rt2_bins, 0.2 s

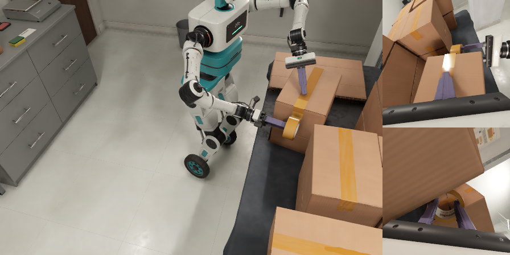R 596 -284 196, 100 9 0, 6 -60 80, 49. L 584 -141 301, 48 -51 -71, -87 -36 -33, 0. Base. Camera 861 -1326 1248, -44 54 -71, 81 58 -6

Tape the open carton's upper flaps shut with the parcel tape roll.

0 128 128 128 128 128 128 95 131 102 127 124 127 128 254 128 128 128
